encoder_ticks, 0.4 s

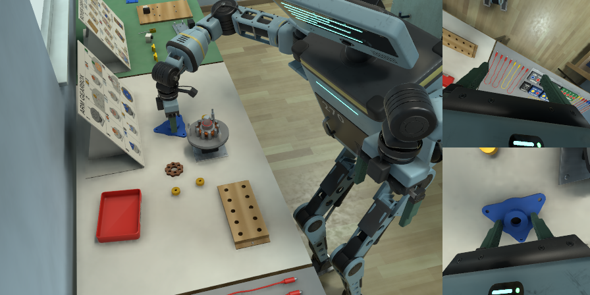R joints 111 75 -100 98 -94 75 -141, 461 -474 842, 1 0 -100, 27 96 1, 60. L joints 19 125 36 107 -48 101 -145, 366 361 1221, 0 0 -100, 0 100 0, 110. Torso joints 414. Base. Camera 885 712 1894, -33 -64 -69, -87 49 -4
3306,2901,909,3163,984,2898,449,60,2263,3472,2462,3264,1504,3202,401,110,414,0,0,2048

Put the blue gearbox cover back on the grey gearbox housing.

3305,2901,909,3162,983,2895,449,20,2263,3472,2462,3264,1504,3202,401,110,414,0,0,2048
